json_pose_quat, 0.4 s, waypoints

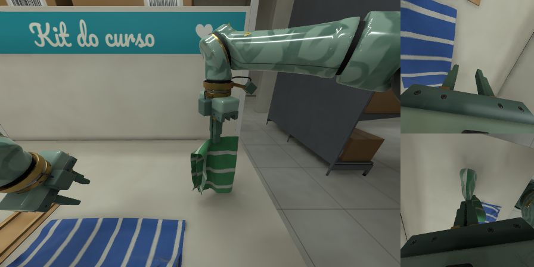R 586 -42 1041, 5 0 -100, -90 -44 -5, 3. L 497 318 930, 47 0 -88, 88 0 47, 40. Base. Head 0 26. Camera 246 0 1220, 90 0 -44, 0 -100 0
{"right": {"position": [0.586, -0.042, 1.041], "rotation": [0.013, -0.848, 0.529, -0.024], "gripper": 0.003}, "left": {"position": [0.497, 0.318, 0.930], "rotation": [0.172, 0.688, 0.684, 0.171], "gripper": 0.040}, "base": [0.000, 0.000, 0.000], "head": [-0.001, 0.452]}

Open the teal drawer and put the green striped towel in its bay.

{"right": {"position": [0.583, -0.055, 1.044], "rotation": [0.019, -0.772, 0.635, -0.025], "gripper": 0.000}, "left": {"position": [0.497, 0.317, 0.930]}, "head": [-0.001, 0.454]}
